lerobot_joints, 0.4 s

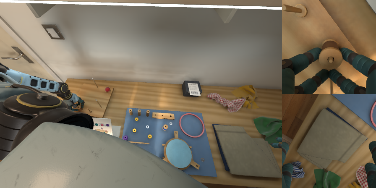R joints 85 94 -87 113 90 -88 -41, 378 -439 323, 0 0 -100, 50 87 0, 112, tips 19 -66 131, 19 66 131, -19 66 131, -19 -66 131. L joints 38 94 -103 84 109 -28 -42, 196 592 57, -1 0 -100, -94 34 1, 22, tips 19 21 130, 19 -17 131, -19 -7 130, -19 7 130. Torso joints 845. Base. Head 29 57. Camera 113 34 751, 47 26 -84, 48 -88 0
{"right_j1.pos": 84.6, "right_j2.pos": 94.1, "right_j3.pos": -86.5, "right_j4.pos": 112.9, "right_j5.pos": 89.7, "right_j6.pos": -87.7, "right_j7.pos": -41.4, "right_grip.pos": 100, "right_thumb_x.pos": 18.6, "right_thumb_y.pos": -65.9, "right_thumb_z.pos": 131.1, "right_index_x.pos": 18.6, "right_index_y.pos": 65.7, "right_index_z.pos": 131.2, "right_middle_x.pos": -18.6, "right_middle_y.pos": 65.7, "right_middle_z.pos": 131.2, "right_ring_x.pos": -18.6, "right_ring_y.pos": -65.7, "right_ring_z.pos": 131.2, "left_j1.pos": 38.3, "left_j2.pos": 94.2, "left_j3.pos": -102.6, "left_j4.pos": 83.9, "left_j5.pos": 109.2, "left_j6.pos": -27.6, "left_j7.pos": -42.5, "left_grip.pos": 20, "left_thumb_x.pos": 19.0, "left_thumb_y.pos": 21.1, "left_thumb_z.pos": 130.5, "left_index_x.pos": 18.6, "left_index_y.pos": -17.0, "left_index_z.pos": 131.0, "left_middle_x.pos": -18.6, "left_middle_y.pos": -6.7, "left_middle_z.pos": 130.2, "left_ring_x.pos": -18.6, "left_ring_y.pos": 6.7, "left_ring_z.pos": 130.1, "t1.pos": 844.8, "forward.pos": 0.0, "left.pos": 0.0, "turn_left.pos": 0.0, "pan.pos": 28.6, "tilt.pos": 57.3}

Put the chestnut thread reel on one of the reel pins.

{"right_j1.pos": 84.6, "right_j2.pos": 94.1, "right_j3.pos": -86.5, "right_j4.pos": 112.9, "right_j5.pos": 89.7, "right_j6.pos": -87.7, "right_j7.pos": -41.4, "right_grip.pos": 100, "right_thumb_x.pos": 18.6, "right_thumb_y.pos": -65.8, "right_thumb_z.pos": 131.2, "right_index_x.pos": 18.6, "right_index_y.pos": 65.7, "right_index_z.pos": 131.2, "right_middle_x.pos": -18.6, "right_middle_y.pos": 65.7, "right_middle_z.pos": 131.2, "right_ring_x.pos": -18.6, "right_ring_y.pos": -65.7, "right_ring_z.pos": 131.2, "left_j1.pos": 38.2, "left_j2.pos": 94.2, "left_j3.pos": -102.6, "left_j4.pos": 83.9, "left_j5.pos": 109.2, "left_j6.pos": -27.6, "left_j7.pos": -42.4, "left_grip.pos": 40, "left_thumb_x.pos": 19.0, "left_thumb_y.pos": 33.2, "left_thumb_z.pos": 130.6, "left_index_x.pos": 18.6, "left_index_y.pos": -29.2, "left_index_z.pos": 130.7, "left_middle_x.pos": -18.6, "left_middle_y.pos": -25.8, "left_middle_z.pos": 130.8, "left_ring_x.pos": -18.6, "left_ring_y.pos": 26.2, "left_ring_z.pos": 130.7, "t1.pos": 844.7, "forward.pos": -0.1, "left.pos": 0.1, "turn_left.pos": 0.0, "pan.pos": 28.6, "tilt.pos": 57.2}
